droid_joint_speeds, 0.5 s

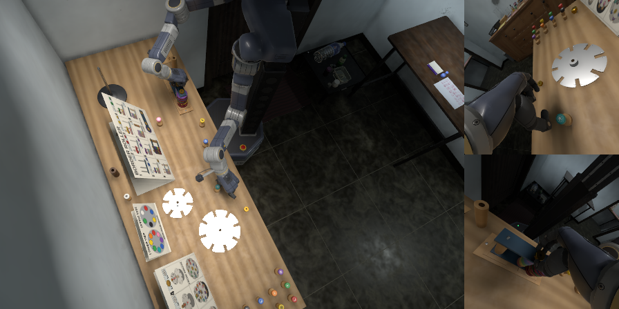R joints -22 74 -87 42 102 -107 -136, 368 100 137, 0 1 -100, -92 -38 0, 17, tips 15 31 124, 24 63 125, 6 63 125, -9 40 63, -21 39 56. L joints 81 23 -16 89 -27 -94 59, 153 651 111, 0 0 -100, 64 -77 0, 28, tips 16 -17 107, 16 -77 108, 6 -43 74, -10 -40 66, -21 -39 59. Torso joints 654. Base. Camera 304 948 1393, -14 -34 -93, -99 6 13

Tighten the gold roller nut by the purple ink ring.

[0.45, -0.14, 0.13, 0.43, 0.10, 0.49, 1.06, 0.97, 0.000, 0.003, -0.002, 0.000, -0.002, -0.002, 0.001, 0.002, 0.000, 0.000, 0.000, -0.006, -0.001, 0.001, -0.005, 0.00, 0.00, 0.00, -0.01, 0.00, 0.00, 0.00, 0.70, 0.000, 0.000, 0.000, 0.000, 0.000, 0.000, 0.000, 0.000, 0.000, 0.000, 0.000, 0.000, 0.000, 0.000, 0.000, 0.000, 0.000, 0.000, 0.000]
